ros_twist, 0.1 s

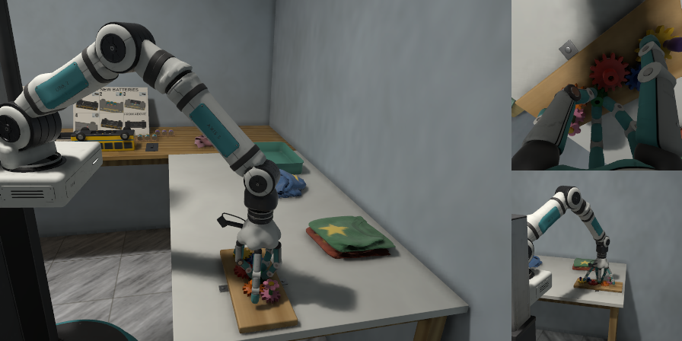R 635 -204 43, 0 2 -100, 99 16 0, 15, tips 0 -12 146, 94 -31 143, 9 14 146, -11 14 146, -90 -29 145. Camera 536 -949 589, 11 93 -35, 99 -10 4

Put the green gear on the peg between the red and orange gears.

twist: {linear: {x: 0.004, y: -0.001, z: 0.000}, angular: {x: 0.00, y: 0.00, z: 0.00}}
gripper: {position: 0.013}
thumb: {thumb_x: 0.000, thumb_y: -0.031, thumb_z: 0.015}
index: {index_x: 0.000, index_y: 0.000, index_z: 0.000}
middle: {middle_x: 0.020, middle_y: 0.030, middle_z: 0.015}
ring: {ring_x: -0.025, ring_y: 0.025, ring_z: 0.015}
little: {little_x: 0.000, little_y: 0.000, little_z: 0.000}
